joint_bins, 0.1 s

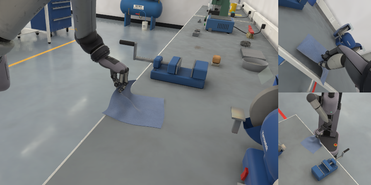R joints 139 7 41 121 90 74 -36, 445 -72 859, 10 -12 -99, 65 -74 16, 0, tips 12 32 105, 21 41 105, 4 40 106, -8 36 47. Torso joints 659. Camera 161 -702 1197, 44 78 -45, 89 -45 8

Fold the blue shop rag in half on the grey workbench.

127 117 127 127 123 134 136 0 128 128 128 128 128 128 128 128 128 128 128 128 128
